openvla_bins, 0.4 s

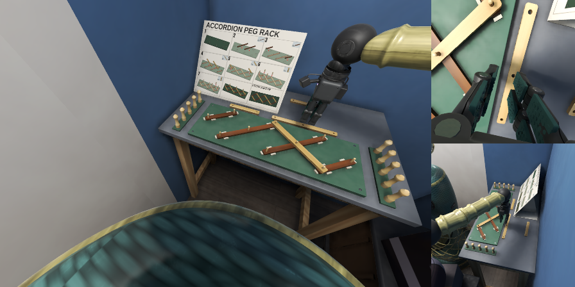R 345 -101 571, 0 64 77, 49 -67 56, 27. Base. Camera 435, 0 -64 -77

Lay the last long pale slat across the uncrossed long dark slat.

135 127 146 128 119 118 61 128 128 128
